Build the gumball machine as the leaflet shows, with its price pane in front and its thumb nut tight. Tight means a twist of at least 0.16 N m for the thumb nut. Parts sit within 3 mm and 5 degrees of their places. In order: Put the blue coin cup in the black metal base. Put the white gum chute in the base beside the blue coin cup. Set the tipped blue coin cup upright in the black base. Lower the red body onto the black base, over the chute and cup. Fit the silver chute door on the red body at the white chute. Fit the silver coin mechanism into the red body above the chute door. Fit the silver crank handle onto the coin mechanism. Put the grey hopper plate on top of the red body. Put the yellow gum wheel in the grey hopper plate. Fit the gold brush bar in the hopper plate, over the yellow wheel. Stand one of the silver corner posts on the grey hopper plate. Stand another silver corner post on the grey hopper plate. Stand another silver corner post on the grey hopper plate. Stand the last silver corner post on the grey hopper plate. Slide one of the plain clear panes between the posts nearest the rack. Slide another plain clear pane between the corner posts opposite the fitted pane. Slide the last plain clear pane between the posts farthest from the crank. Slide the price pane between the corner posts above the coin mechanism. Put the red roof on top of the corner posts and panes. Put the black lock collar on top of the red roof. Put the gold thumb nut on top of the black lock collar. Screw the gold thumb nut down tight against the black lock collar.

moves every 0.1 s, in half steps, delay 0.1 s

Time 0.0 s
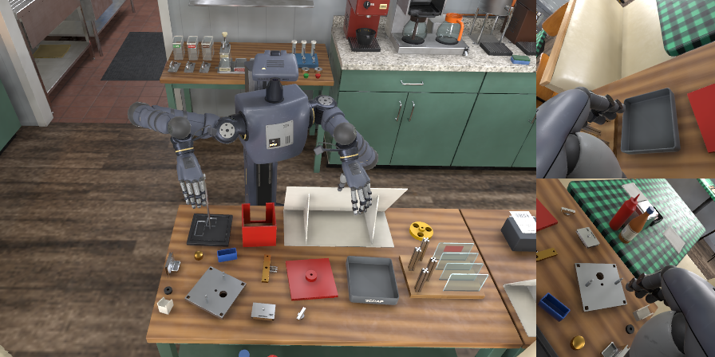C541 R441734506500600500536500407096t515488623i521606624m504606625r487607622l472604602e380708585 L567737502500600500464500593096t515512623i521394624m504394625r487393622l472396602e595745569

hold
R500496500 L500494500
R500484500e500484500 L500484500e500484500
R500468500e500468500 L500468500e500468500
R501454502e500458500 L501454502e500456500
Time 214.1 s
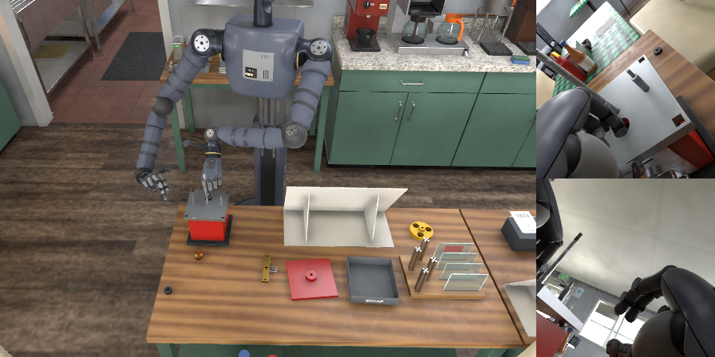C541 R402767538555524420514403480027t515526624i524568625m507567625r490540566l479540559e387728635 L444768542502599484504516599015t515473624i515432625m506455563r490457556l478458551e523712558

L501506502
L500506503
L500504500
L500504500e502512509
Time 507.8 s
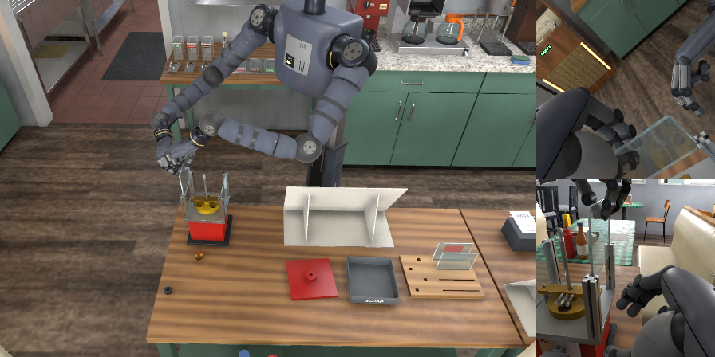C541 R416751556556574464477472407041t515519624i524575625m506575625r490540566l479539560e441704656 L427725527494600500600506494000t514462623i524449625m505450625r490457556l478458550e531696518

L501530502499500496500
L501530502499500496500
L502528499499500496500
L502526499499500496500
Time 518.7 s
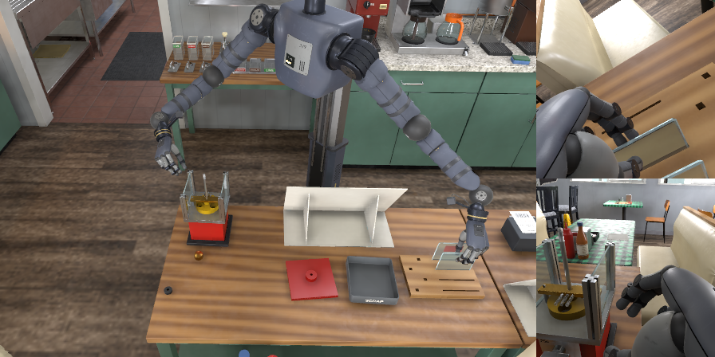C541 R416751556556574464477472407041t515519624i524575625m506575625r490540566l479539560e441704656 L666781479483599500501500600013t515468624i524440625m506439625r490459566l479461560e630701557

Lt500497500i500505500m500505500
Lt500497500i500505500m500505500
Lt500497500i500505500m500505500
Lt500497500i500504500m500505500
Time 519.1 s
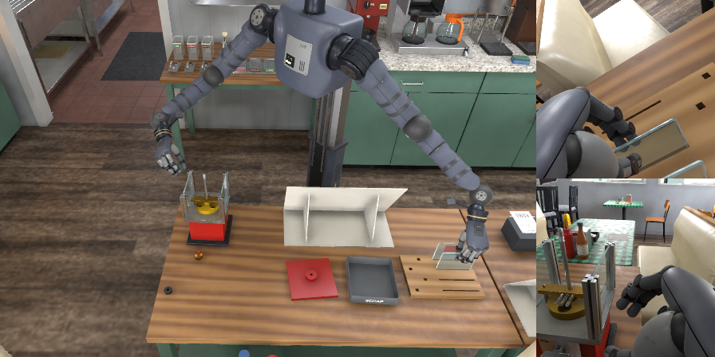C541 R416751556556574464477472407041t515519624i524575625m506575625r490540566l479539560e441704656 L666781479483599500501500600004t515465624i524446626m506445625r490459566l479461560e630701557

Lt500497500
Lt500497499i499503499m500501499
Lt501489496i498506497m499504497r500500498l500499498
Lt502481492i497510495m499508495r500500497l501500497
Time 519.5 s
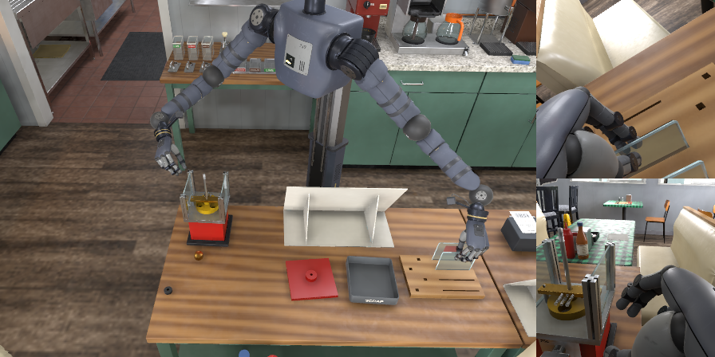C541 R416751556556574464477472407041t515519624i524575625m506575625r490540566l479539560e441704656 L666781479483599500501500600000t515464624i524449626m506448625r490459566l479461560e630701557

Lt502479491i497511495m499509495l501499497
Lr500500497l501499497
Lr500500497
Lt502481492l500500498
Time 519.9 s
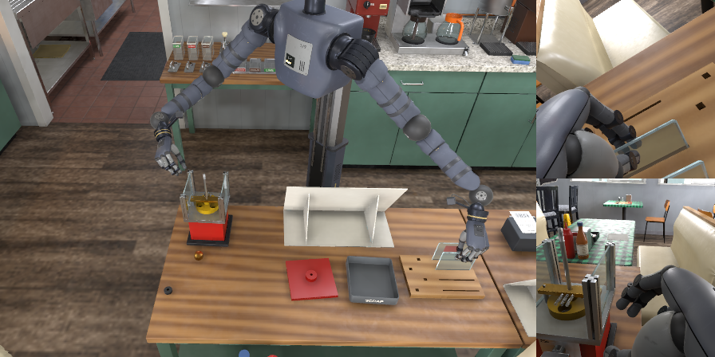C541 R416751556556574464477472407041t515519624i524575625m506575625r490540566l479539560e441704656 L666781479483599500501500600000t515461623i523449625m506449624r490459563l479460556e630701557

Lr500500497l500500498
L501498502
L500490503r500499497l500499498
L500482503
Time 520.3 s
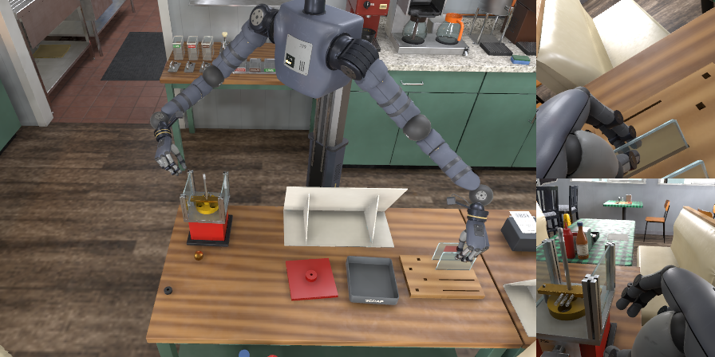C541 R416751556556574464477472407041t515519624i524575625m506575625r490540566l479539560e441704656 L666780479483599500501500600000t515461623i523449625m506449624r490459559l479460553e630701558

L498480501
L498482501r500499498l500499498
L500482500
L500482500
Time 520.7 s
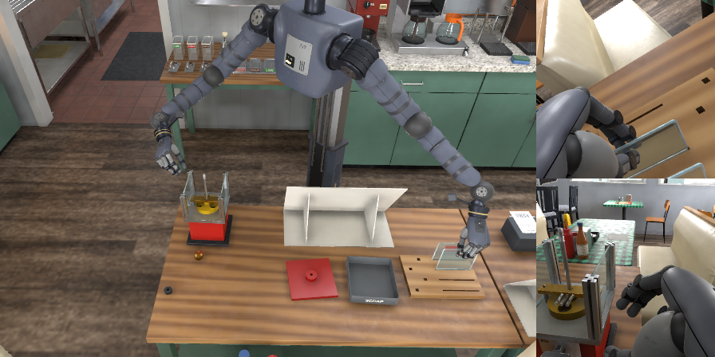C541 R416751556556574464477472407041t515519624i524575625m506575625r490540566l479539560e441704656 L666776480483599500501500600000t515461623i523449625m506449624r490458557l478458551e632700561

hold
Lr500499499
hold
L500498500
L500494500
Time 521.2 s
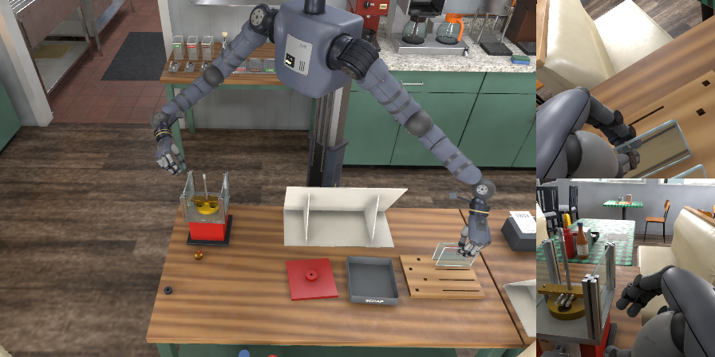C541 R416751556556574464477472407041t515519624i524575625m506575625r490540566l479539560e441704656 L666775480483599500501500600000t515461623i523449625m506449624r490457556l478458551e632699562

L497478500
L493456501
L479432499500504500500
L461418493500508500500
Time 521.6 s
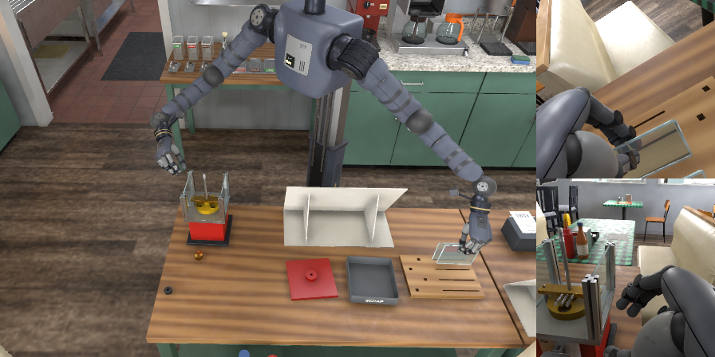C541 R416751556556574464477472407041t515519624i524575625m506575625r490540566l479539560e441704656 L665768480483599500501500600000t515461623i523449625m506449624r490457556l478458551e635697568

L441428484500512500500
L426446475500514500500
L415460471502514499500
L410466467502514499500
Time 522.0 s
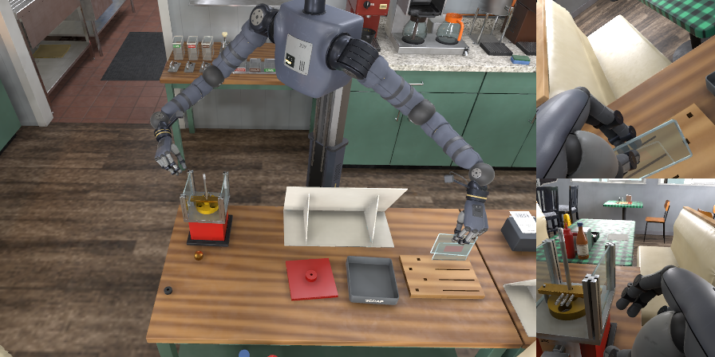C541 R416751557556574464477472407041t515519624i524575625m506575625r490540566l479539560e441704656 L651753476484599501510500599000t515461623i523449625m506449624r490457556l478458551e637693572

L405468471499514498500
L403468478499514498500
L402466484500514500500
L405464487500514500500
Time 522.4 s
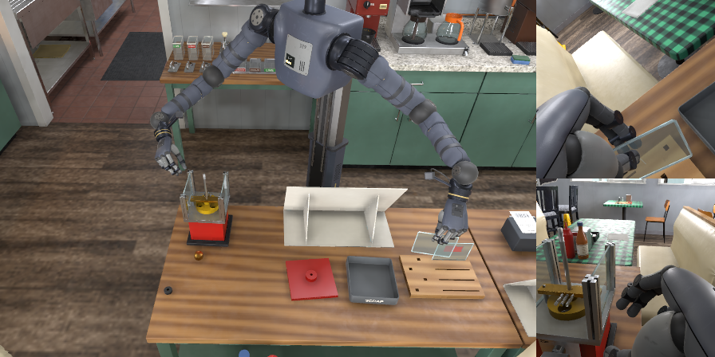C541 R416751556556574464477472407041t515519624i524575625m506575625r490540566l479539560e441704656 L629746470486599503521500598000t515461623i523449625m506449624r490457556l478458551e637693570

L406464491499514498500
L405462497499516498500
L405462499499516498500
L406464498499516498500
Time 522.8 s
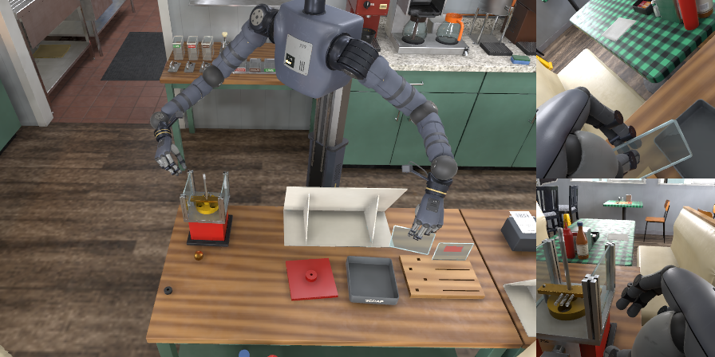C541 R416751556556574464477472407041t515519624i524575625m506575625r490540566l479539560e441704656 L608738469488599504532500595000t515461623i523449625m506449624r490457556l478458551e637693566

L406462498499516498500
L405462497499516498500
L404466495500516500500
L405470497502516499500
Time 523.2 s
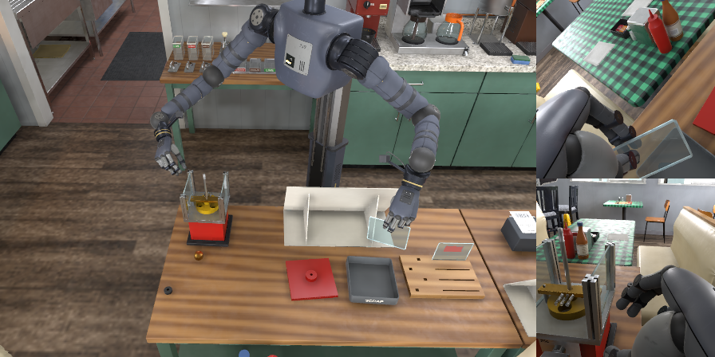C541 R416751556556574464477472407041t515519624i524575625m506575625r490540566l479539560e441704656 L587730468490599504543501590000t515461623i523449625m506449624r490457556l478458551e637693557

L405472499499516498500
L404472502499516498500
L403472504499516498500e488486430
L402472502499516498500
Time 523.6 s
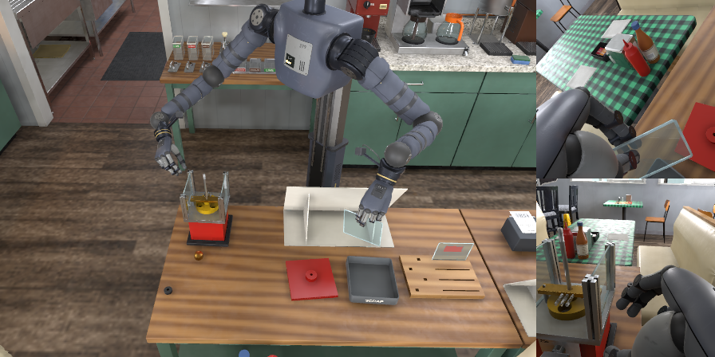C541 R416751556556574464477472407041t515519624i524575625m506575625r490540566l479539560e441704656 L566724468492600505554500584000t515461623i523449625m506449624r490457556l478458551e634691543

L403472501499516498500
L403474501499516498500
L402478502
L403480504
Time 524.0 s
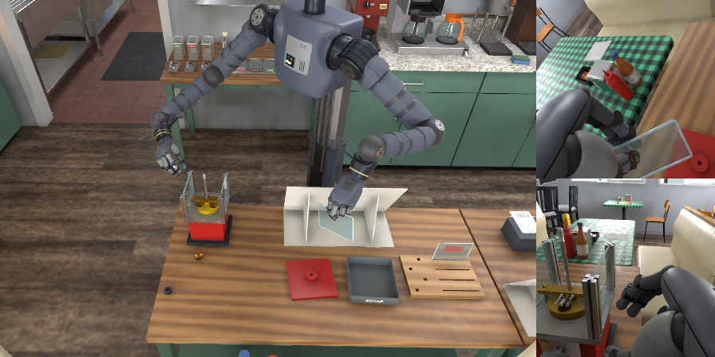C541 R416751556556574464477472407041t515519624i524575625m506575625r490540566l479539560e441704656 L544718469495600505563499578000t515461623i523449625m506449624r490457556l478458551e627687525

L403478511
L404478518500496503500
L406482524e424524453
L409484527501496502500
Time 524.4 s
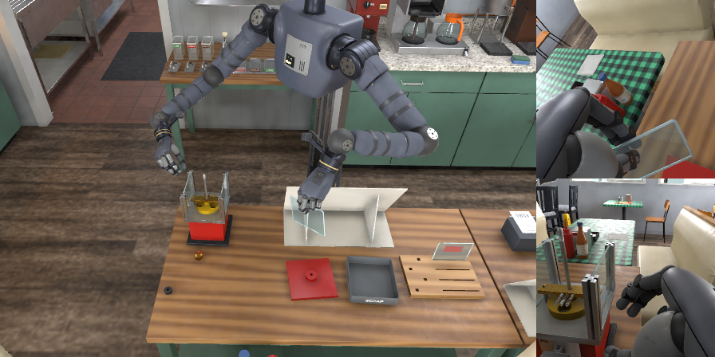C541 R416751556556574464477472407041t515519624i524575625m506575625r490540566l479539560e441704656 L523714471495600505562500579000t515461623i523449625m506449624r490457556l478458551e613688511

L407486531501496502500
L402488535500496503500
L404490536500496503500
L407492534501496502500
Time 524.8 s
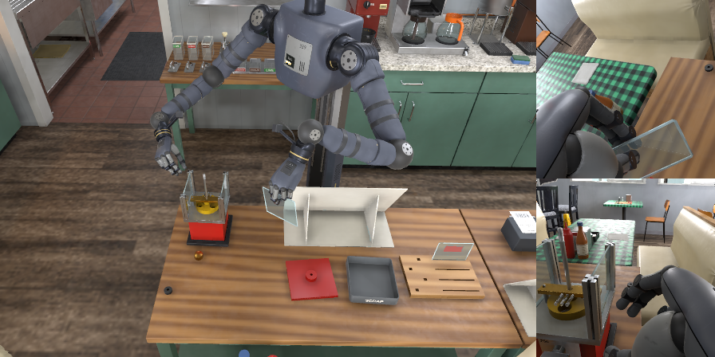C541 R416751556556574464477472407041t515519624i524575625m506575625r490540566l479539560e441705656 L502711479493600505559500580000t515461623i523449625m506449624r490457556l478458551e591696506

L408496535501492502500
L407500541500486503500
L409504543498480504500
L410508544499474506500
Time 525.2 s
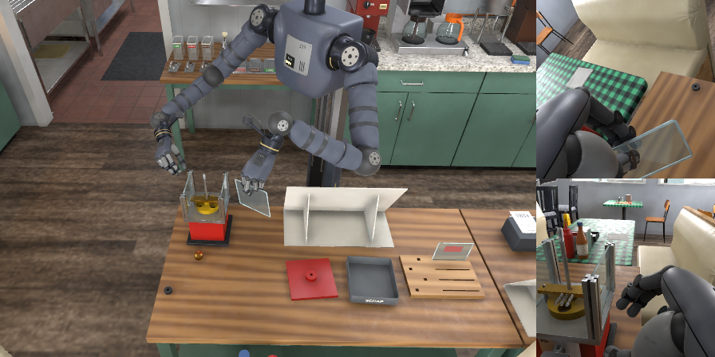C541 R416751556556574464477472407041t515519624i524575625m506575625r490540566l479539560e441705656 L482711487492600505552500585000t515461623i523449625m506449624r490457556l478458551e567701508

L409510547501470504500
L410508551501468504500
L413508552499468506500
L421510548498468504500
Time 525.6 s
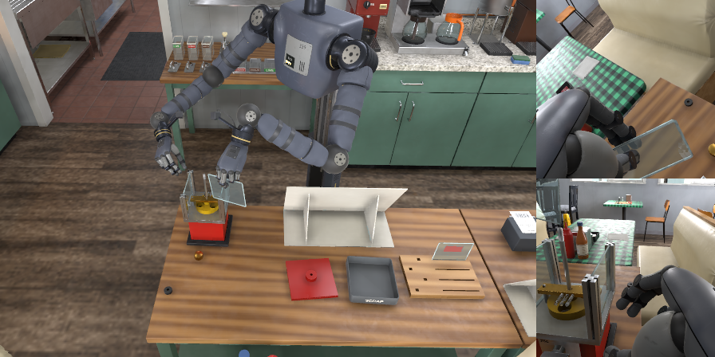C541 R416751556556574464477472407041t515519624i524575625m506575625r490540566l479539560e441704656 L461713498487599503531501595000t515461623i523449625m506449624r490457556l478458551e544704517

L430514543497468505500
L440516538495470507500
L458514528495474507500e455492533
L474512518497482505500
